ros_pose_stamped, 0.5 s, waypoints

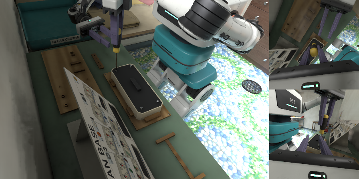R 352 -123 145, -25 97 -7, 97 25 0, 44. L 374 -46 209, 0 0 -100, -79 -62 0, 29. Base. Camera 672 467 583, -42 -52 -74, -83 55 9
right_pose: {position: {x: 0.3520, y: -0.1233, z: 0.1448}, orientation: {x: -0.448, y: -0.579, z: -0.417, w: 0.539}}
right_gripper: {position: 0.0442}
left_pose: {position: {x: 0.3736, y: -0.0461, z: 0.2094}, orientation: {x: -0.900, y: 0.436, z: 0.000, w: 0.002}}
left_gripper: {position: 0.0288}
base: {forward: 0.0000, left: 0.0000, turn_left: 0.000}

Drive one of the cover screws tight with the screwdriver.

right_pose: {position: {x: 0.3526, y: -0.1233, z: 0.1445}, orientation: {x: -0.448, y: -0.579, z: -0.417, w: 0.539}}
right_gripper: {position: 0.0438}
left_pose: {position: {x: 0.3741, y: -0.0457, z: 0.2053}, orientation: {x: -0.736, y: 0.677, z: 0.001, w: 0.001}}
left_gripper: {position: 0.0003}
